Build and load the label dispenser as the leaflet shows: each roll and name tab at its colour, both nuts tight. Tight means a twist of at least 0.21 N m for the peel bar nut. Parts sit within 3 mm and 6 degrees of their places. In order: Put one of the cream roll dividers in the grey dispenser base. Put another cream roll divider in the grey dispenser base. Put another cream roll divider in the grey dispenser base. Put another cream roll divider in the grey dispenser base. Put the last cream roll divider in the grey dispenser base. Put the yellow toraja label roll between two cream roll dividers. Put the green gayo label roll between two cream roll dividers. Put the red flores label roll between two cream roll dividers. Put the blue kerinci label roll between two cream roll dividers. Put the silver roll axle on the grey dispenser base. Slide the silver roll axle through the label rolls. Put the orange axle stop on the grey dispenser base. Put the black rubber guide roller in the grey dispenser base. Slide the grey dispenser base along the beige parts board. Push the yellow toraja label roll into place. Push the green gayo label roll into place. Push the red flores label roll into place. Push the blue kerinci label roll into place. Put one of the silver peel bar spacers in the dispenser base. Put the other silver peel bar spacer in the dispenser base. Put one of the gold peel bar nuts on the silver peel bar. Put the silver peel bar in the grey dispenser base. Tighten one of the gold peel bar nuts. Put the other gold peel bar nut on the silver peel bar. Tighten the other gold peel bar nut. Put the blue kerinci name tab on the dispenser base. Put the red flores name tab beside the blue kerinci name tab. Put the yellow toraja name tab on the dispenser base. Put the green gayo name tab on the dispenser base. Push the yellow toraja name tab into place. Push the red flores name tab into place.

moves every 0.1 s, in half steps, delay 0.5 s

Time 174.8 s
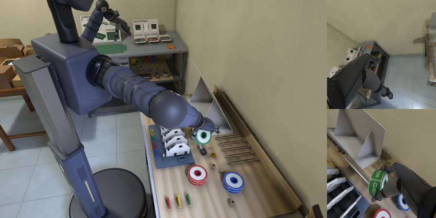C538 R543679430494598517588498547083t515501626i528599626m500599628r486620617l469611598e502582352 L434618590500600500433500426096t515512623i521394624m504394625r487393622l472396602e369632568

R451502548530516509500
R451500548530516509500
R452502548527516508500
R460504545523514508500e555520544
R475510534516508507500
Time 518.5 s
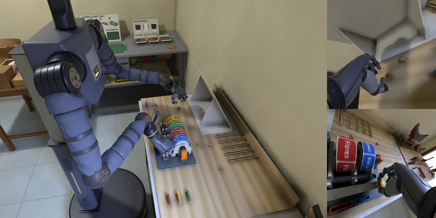C538 R501704418500600501589500454008t506530625i523562625m507545570r490541562l479540556e440656357 L525706527500600500408499462016t517475606i517432607m506456574r490459566l479461559e425652541

Rt500495500i500506500
Rt496497500i505503500
Rt489501500i510499500
Rt485506500i514494500
Rt486508500i512493500
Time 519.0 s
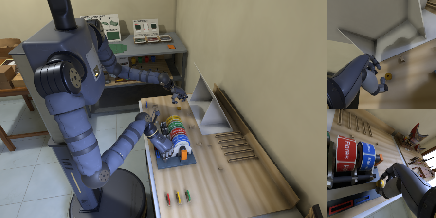C538 R501704418500600501589500454013t515527625i515566625m507545570r490541562l479540556e440656357 L525706527500600500408499462016t517475606i517432607m506456574r490459566l479461559e425652541

Rt495509499i506492499
Rt504511499i498490498
Rt510513499i493487497
Rt512508500i494490498
Ri495493498
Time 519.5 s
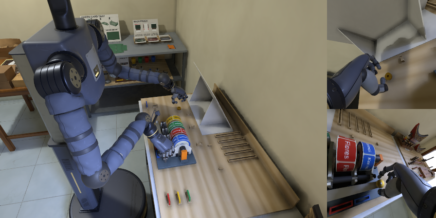C538 R501704418500600501589500454013t502527625i528566625m507545570r490541562l479540556e440656357 L525706527500600500408499462016t517475606i517432607m506456574r490459566l479461559e425652541

Rt511507499i495493497
Rt511508498i494493496
Rt512509497i494493496
Rt513510497i494492496
Rt513511497i494491497
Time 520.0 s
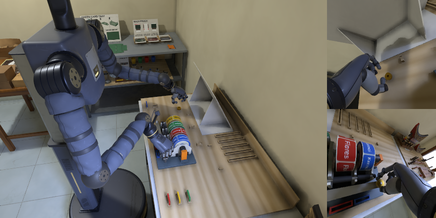C538 R501704418500600500589500453002t501534625i528558625m507545570r490541562l479540556e440656357 L525706527500600500408500462016t517475606i517432607m506456574r490459566l479461559e425652541

Rt512512497i495490497
Ri496490497
Rt504500500i496502500
Rt502497499i498504500
Rt501495499i499505500
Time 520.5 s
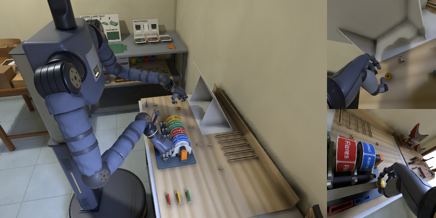C538 R501704418500600501589500454009t507530625i522563625m507545570r490541562l479540556e440656357 L525706527500600500408499462016t517475606i517432607m506456574r490459566l479461559e425652541

Rt498497500i502504500
Rt492499500i508501500
Rt486504500i513496500
Rt485508500i514493500
Rt491509500i508492500
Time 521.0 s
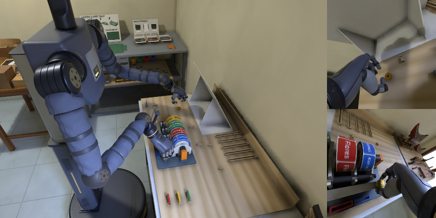C538 R501704418500600501589500454014t515527625i515567625m507545570r490541562l479540556e440656357 L525706527500600500408499462016t517475606i517432607m506456574r490459566l479461559e425652541

Rt501510500i501491499
Rt509512499i495488497
Rt510512498i493488496
Rt511508499i495492497
Rt511507499i495493497
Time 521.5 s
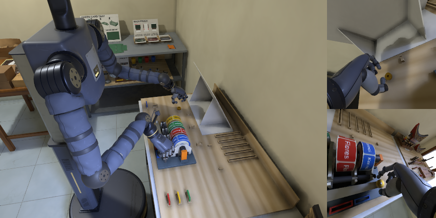C538 R501704418500600501589500454011t499529625i530565626m507545570r490541562l479540556e440656357 L525706527500600500408499462016t517475606i517432607m506456574r490459566l479461559e425652541

Rt512507499i495493497
Rt512508498i494493497
Rt513509498i494493497
Rt513510497i494492497
Rt512511497i494491497
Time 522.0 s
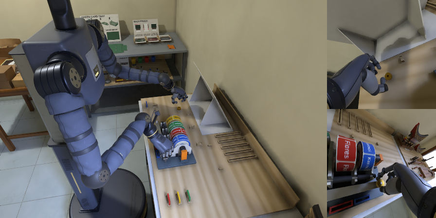C538 R501704418500600501589500454002t501534625i528559625m507545570r490541562l479540556e440656357 L525706527500600500408499462016t517475606i517432607m506456574r490459566l479461559e425652541

Rt511513496i495490496
hold
Rt503499500i498503500
R500500500t501495499i499506500
Rt499495499i500505500
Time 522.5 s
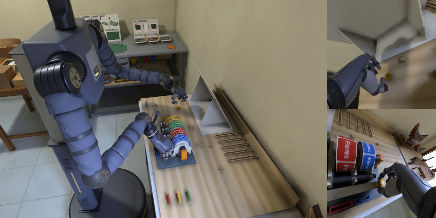C538 R501704418500600501589500454010t509529625i521563625m507545570r490541562l479540556e440656357 L525706527500600500408499462016t517475606i517432607m506456574r490459566l479461559e425652541

Rt494498500i506503500
Rt488502500i512498500
Rt485507500i515494500
Rt488508500i510492500
Rt496509500i503491499
